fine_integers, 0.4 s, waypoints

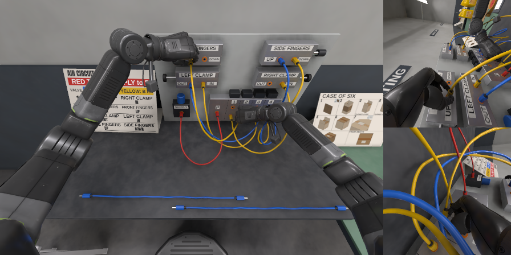R 611 -242 83, 72 -14 -68, 3 98 -17, 0, tips 28 42 121, 15 62 126, 7 45 62, -10 43 56, -22 42 51. L 605 4 366, 73 -23 -64, 0 94 -34, 4, tips 15 -32 125, 16 -59 126, 6 -43 74, -10 -40 66, -21 -39 59. Base. Head 0 48. Camera 72 -1 619, 67 0 -75, 0 -100 0
61130,-24179,8348,-515,23273,-2191,0,2768,4213,12137,1509,6187,12641,689,4474,6237,-974,4302,5602,-2173,4206,5086,60452,395,36630,-1780,22947,-4045,392,1532,-3231,12492,1599,-5927,12640,645,-4319,7376,-1021,-4009,6595,-2115,-3912,5933,0,0,0,1,8377

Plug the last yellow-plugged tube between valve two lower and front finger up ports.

61162,-24176,8326,-511,23278,-2193,0,2368,5827,11390,1815,4229,11937,685,4474,6250,-1007,4341,5559,-2136,4210,5099,61017,554,36684,-1779,22951,-4038,0,2114,-7372,10224,2474,-2009,10149,646,-4328,7003,-1020,-4008,6192,-2028,-3964,5543,8,2,-1,-6,8375
